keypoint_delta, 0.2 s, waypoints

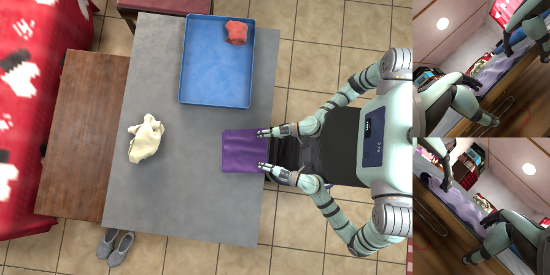R 265 1238 154, -50 86 -8, -87 -50 1, 70, tips 13 -2 105, 17 80 105, 3 81 105. L 266 1237 16, -46 86 21, 84 50 -22, 70, tips 12 2 105, 18 -81 105, 3 -81 105. Base. Camera 2034, 0 99 12, 100 0 0

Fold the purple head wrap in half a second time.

R500501500496498500503502500t500501500m500500500 L500501500496498501503503499t500500500i500501500 B500500500
